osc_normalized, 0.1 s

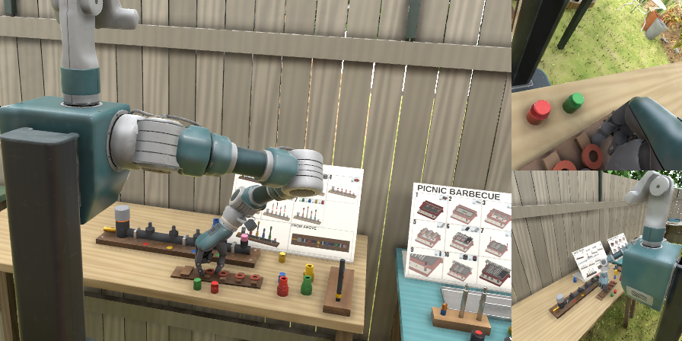R 389 -179 21, 0 0 -100, -56 83 0, 17, tips 15 24 124, 15 69 125, 6 43 74, -10 40 66, -21 39 60. Base. Camera -869 -568 745, 93 20 -30, 22 -97 5

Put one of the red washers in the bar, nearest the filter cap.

[0.000, 0.000, 0.000, 0.000, 0.000, 0.000, 0.78, -0.001, 0.018, 0.000, -0.003, -0.010, 0.000, 0.000, 0.000, 0.000, 0.000, 0.000, 0.000, 0.000, 0.000, 0.000, 0.000, 0.000, 0.000]
